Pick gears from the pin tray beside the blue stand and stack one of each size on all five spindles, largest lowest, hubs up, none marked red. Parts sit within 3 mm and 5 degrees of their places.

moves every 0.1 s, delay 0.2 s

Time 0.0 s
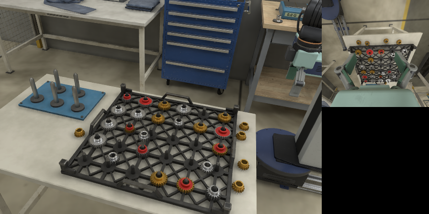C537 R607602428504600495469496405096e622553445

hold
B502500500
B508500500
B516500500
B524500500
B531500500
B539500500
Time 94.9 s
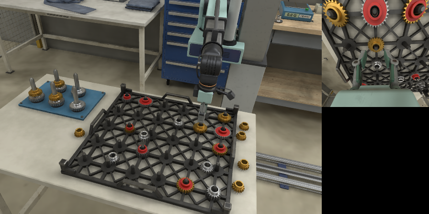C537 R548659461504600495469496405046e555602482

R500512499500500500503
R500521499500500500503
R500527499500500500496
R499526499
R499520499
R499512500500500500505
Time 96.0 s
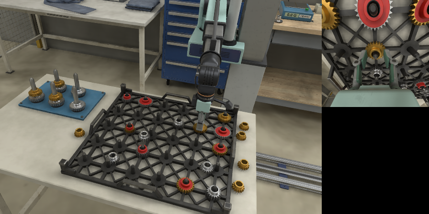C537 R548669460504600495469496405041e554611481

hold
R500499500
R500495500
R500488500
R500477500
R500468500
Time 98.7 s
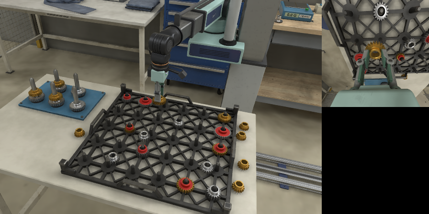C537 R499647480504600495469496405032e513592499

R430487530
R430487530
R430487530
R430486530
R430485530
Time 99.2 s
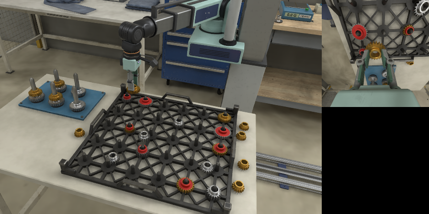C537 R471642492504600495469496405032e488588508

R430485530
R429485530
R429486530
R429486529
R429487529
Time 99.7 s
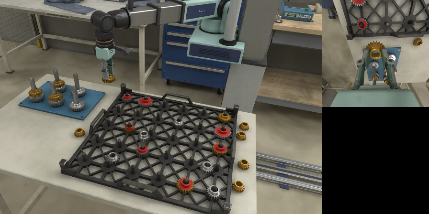C537 R440636505504600495469496405032e463583517

R429490529
R431494529
R439502525
R450509520
R467516513
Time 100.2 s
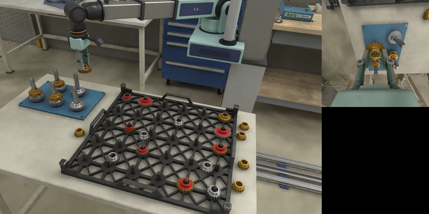C537 R416633515504600495469496405032e438580525

R482520507
R493520503
R498520501
R500519500
R500519500
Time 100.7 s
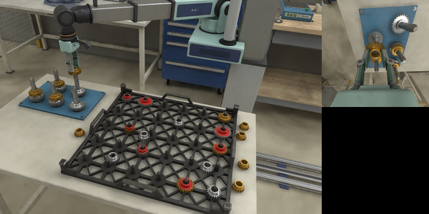C537 R407642518504600495469496405032e430587528

R501523500
R500530500
R500537500
R500540500
R500535500
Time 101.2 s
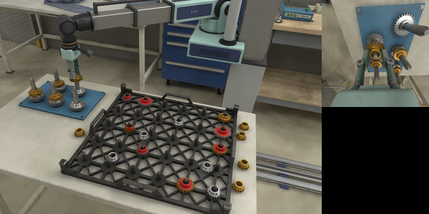C537 R407651518504600495469496405032e430596528

R500525500
hold
R500505500
hold
hold
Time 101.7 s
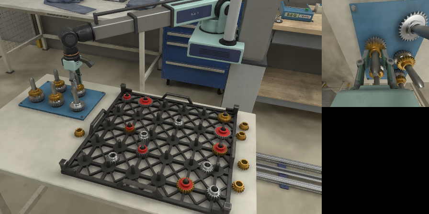C537 R407661518504600495469496405031e430604528

R500501500500500500515
hold
hold
hold
hold
hold
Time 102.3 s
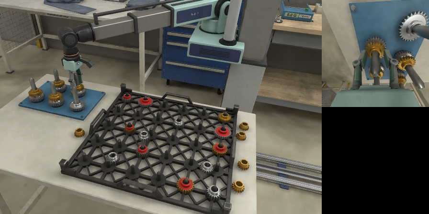C537 R407661518504600495469496405047e430604528

R500497500
R500491500
R500479500
R501464500
R501454500
R501450500
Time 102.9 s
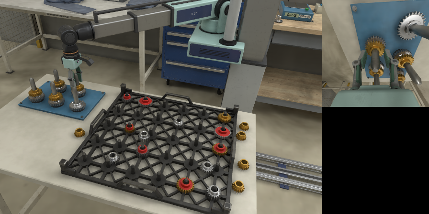C537 R407654518504600495469496405047e430600528

R507455498
R518464496
R534476491
R550486487
R563495484
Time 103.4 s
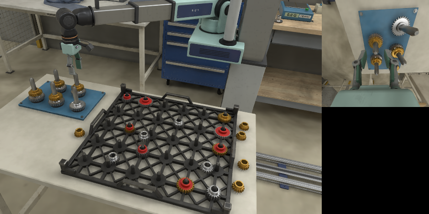C537 R412640517504600495469496405047e435586527

R570501483
R573505483
R573507483
R574509483
R574510483
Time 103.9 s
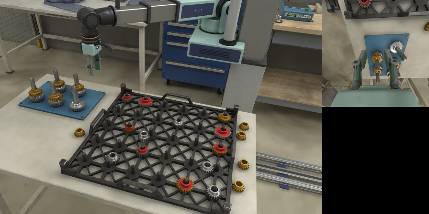C537 R441640510503600495469496405047e460585523

R575511483
R575511483
R574510483
R573509483
R573509483
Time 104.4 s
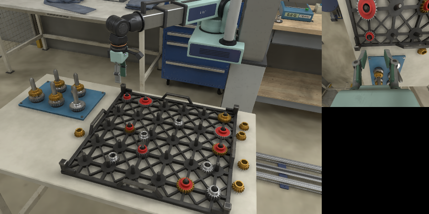C537 R470644503503600495469496405047e487589518

R573509483
R573510483
R574510483
R574510483
R575510483
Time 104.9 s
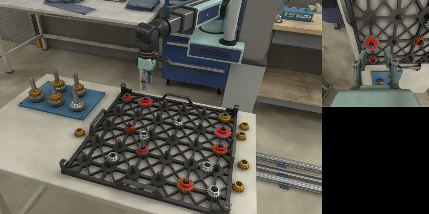C537 R496647497503600495469496405047e512592514

R574510483
R574510483
R574510483
R574511482
R574511482
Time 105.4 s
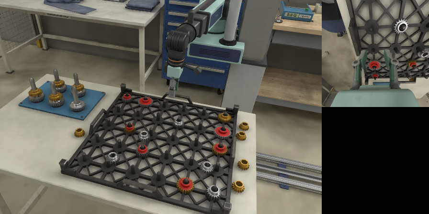C537 R529652489503600495469496405047e537596510

R574510482
R574510483
R574510483
R572511483
R567510484
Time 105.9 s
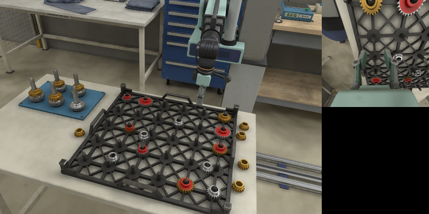C537 R558656482503600495469496405047e561599504

R556508486
R541505490
R526503494
hold
hold
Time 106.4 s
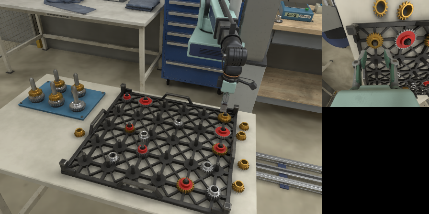C537 R576658478503600495469496405047e578601500

R502500499
hold
hold
R500500500
R500503500500500500503
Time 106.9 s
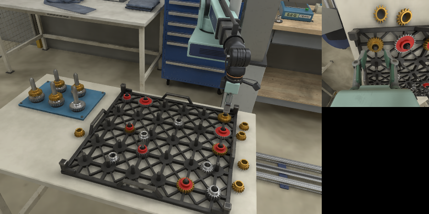C537 R577658478504600495469496405047e579602499

R500508501500500500503
R500516501500500500503
R500525501500500500503
R500527500500500500495
R500523500
R500516500
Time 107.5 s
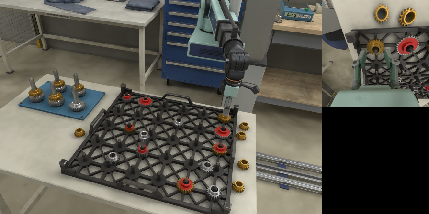C537 R577665478504600495469496405050e579607500

hold
hold
hold
R500500500500500500471
hold
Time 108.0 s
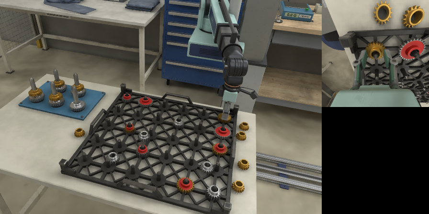C537 R577669478504600495469496405041e579610500

hold
hold
R500497500
R500492500
R500483501
R500471501
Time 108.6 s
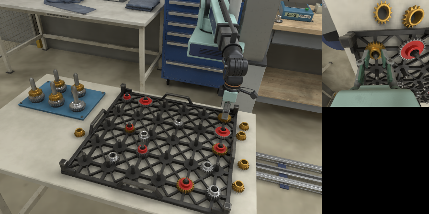C537 R577668478504600495469496405031e579610500

R500466501
R500469500
R500478500
hold
hold
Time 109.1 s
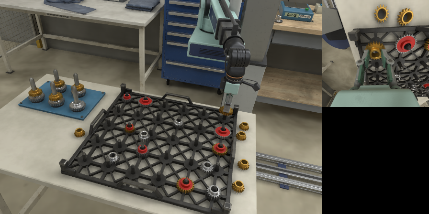C537 R577657478504600495469496405031e579601500

hold
hold
R494498501
R486497501
R470494502
R456492503
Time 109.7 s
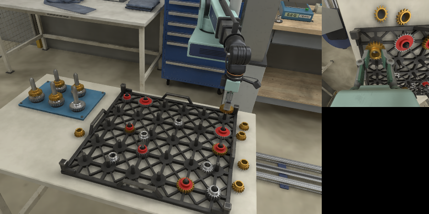C537 R576656478504600495469496405031e578600500

R442490505
R432488506
R427487506
R425486505
R424487505
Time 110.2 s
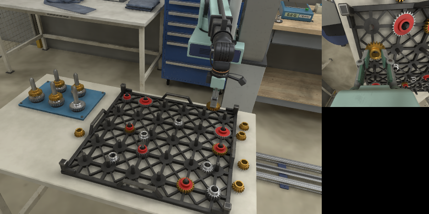C537 R557653479504600495469496405031e560597501

R423488505
R423488506
R423487506
R423487507
R424487507
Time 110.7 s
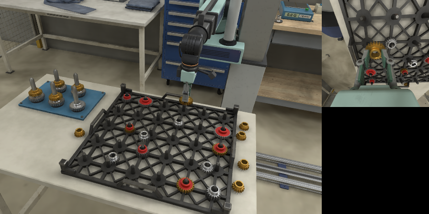C537 R524648482504600495469496405031e535593502

R424487506
R423487506
R423487506
R423487506
R423487506
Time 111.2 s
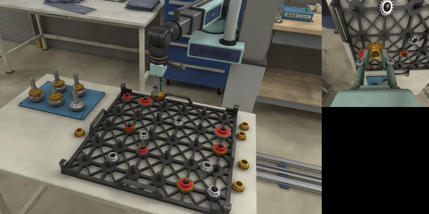C537 R497643484504600495469496405031e508589502

R423487506
R423487506
R424487507
R424487506
R424487506
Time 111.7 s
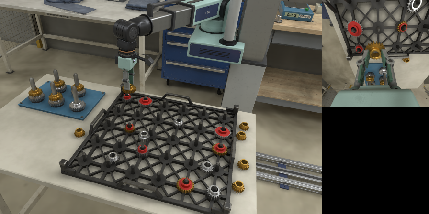C537 R466639486504600495469496405031e481584502

R423487506
R423487507
R424489507
R426493507
R435501506
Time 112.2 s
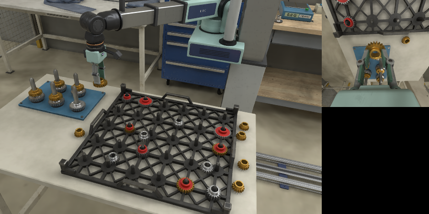C537 R436634489504600495469496405031e453580502

R448509505
R466517503
R481521502
R492521501
R497520500
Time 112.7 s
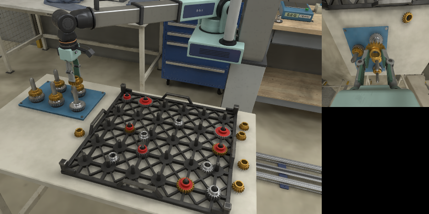C537 R414637491504600495469496405031e435583503

R500519500
R500519500
R500524500
R500531500
R500537500
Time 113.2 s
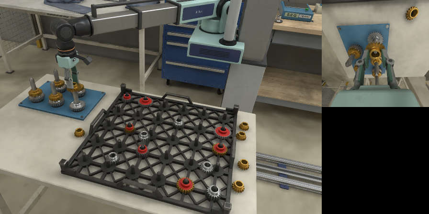C537 R413644490504600495469496405031e434591503

R500540500
R500534500
R500525500
R500514500
hold
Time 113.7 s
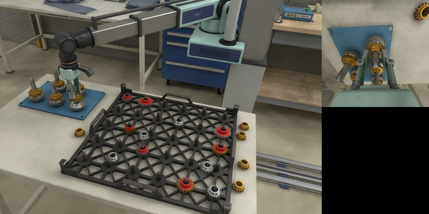C537 R413659490504600495469496405031e434603503

hold
hold
R500501500500500500515
hold
hold
hold
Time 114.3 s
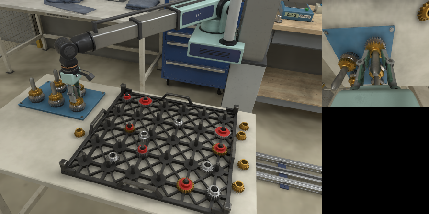C537 R413661490504600495469496405036e434604503

hold
hold
R500497500
R500491501
R500478501
R500463500
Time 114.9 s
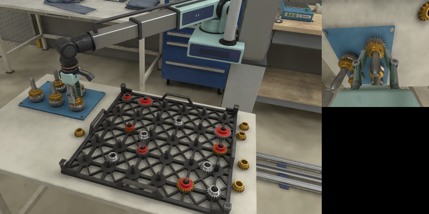C537 R413660490504600495469496405047e434604503

R500452500
R501449499
R507455496
R516465490500499500500
R531477482500498500500
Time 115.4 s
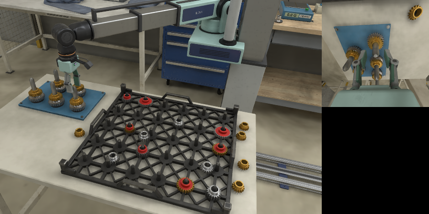C537 R413644490504600495469496405046e435589503

R545488474500496500500
R557498468500495500500
R563506464500494500500
R565513462500494500500
R564517462500493500500
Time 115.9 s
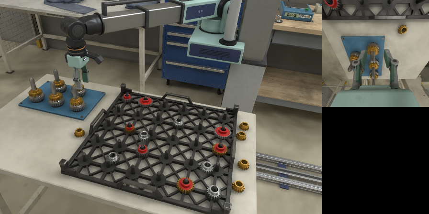C537 R430639480504600495474496404046e450585494

R564520462500493499500
R563521463499493499500
R564522463499494499500
R564523463499494500500
R564522463500494500500
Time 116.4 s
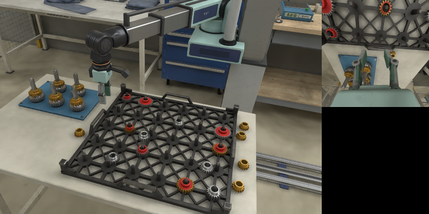C537 R455646465504600495483496402046e473591482

R564522463500493500500
R561521464500493500500
R558521466500494499500
R549517471500495499500
R537513478
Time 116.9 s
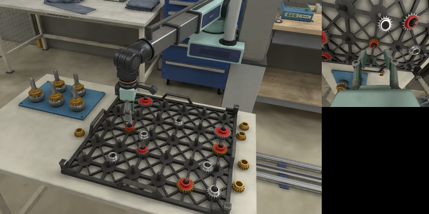C537 R480655451504600496491496400046e495599470

R523508486499497500500
R512505493
R505502497
R502501499500500500500
hold
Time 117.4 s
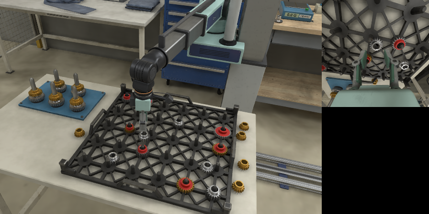C537 R489659445505600495495496400046e503602465

hold
hold
R500505500500500500497
R500512499
R499522499
R499527498
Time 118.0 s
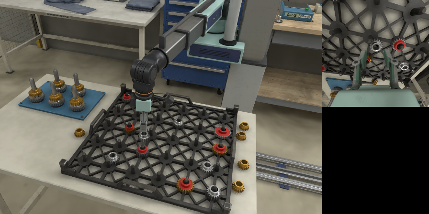C537 R489661445505600496495496400043e503603465

R499526499
R500520500
R500512500
hold
hold
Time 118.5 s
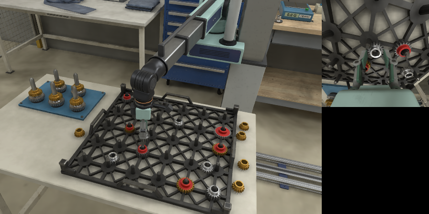C537 R489669444505600496495496400044e503611464

R500501500500500500472
R500500500
hold
hold
hold
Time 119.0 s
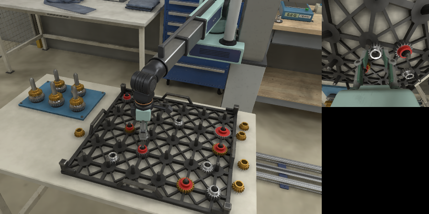C537 R489669444505600496495496400030e503611464

hold
R500499500
R500495500
R500488500
R500476500
R500467500
R500467500
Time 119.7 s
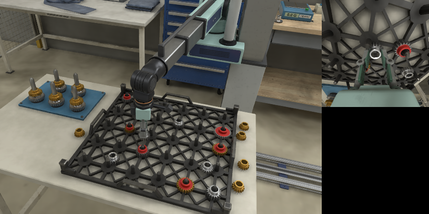C537 R489665444505600496495496400030e503609464

R501473501
R500483500
hold
hold
R500499500
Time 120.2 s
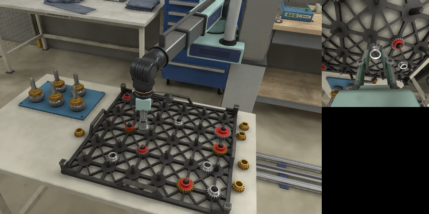C537 R489657444505600496495496400030e503600464

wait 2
R495498503
R488496506500501500500
R475492512
R463488517500502500500
R451483523500503500500
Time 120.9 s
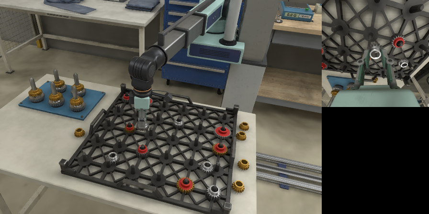C537 R485655446505600496494496400030e501599466

R443480527500504500500
R438478530500504500500
R435478530500504500500
R434478531500504500500
R435477531500505500500
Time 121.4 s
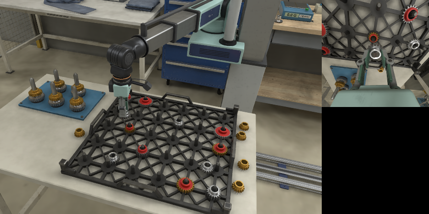C537 R462648457505600495489496401030e481593474

R436477531501505500500
R436477531501504500500
R435478531500504501500
R434478532500504501500
R434479532500504501500
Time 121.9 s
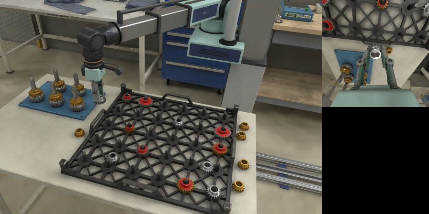C537 R439640468505600495484496401030e458585484

R433482532500504500500
R433487532500504500500
R432491532500504500500
R432495533500504500500
R432497533501505500500
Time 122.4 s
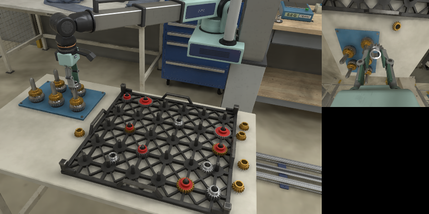C537 R413633481504600494478496403030e434580494

R432499533500505500500
R432500533500504501500
R432500533500504501500
R432500533500504501500
R435501531
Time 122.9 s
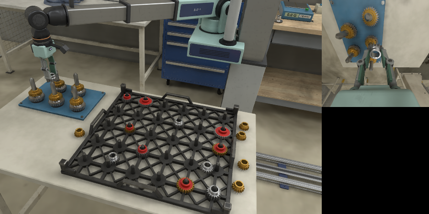C537 R386633494504600494472496404030e409579505

R440505529500503500500
R452511523
R466518516
R481521509
R491521504
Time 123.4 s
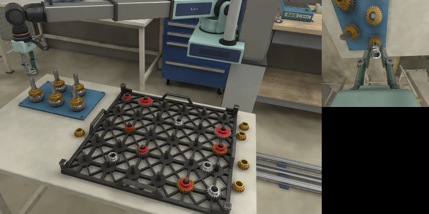C537 R364636504504600494469496405030e388582513

R497519502
R499518500
R500519500
R500521500
R500526500
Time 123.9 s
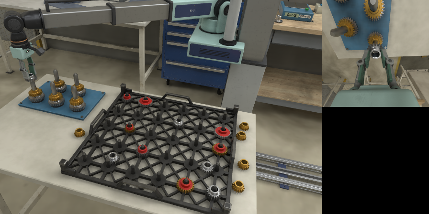C537 R362645505504600494469496405030e386589514

R500529500
R500527500
R500521500
R501512500
R501505500
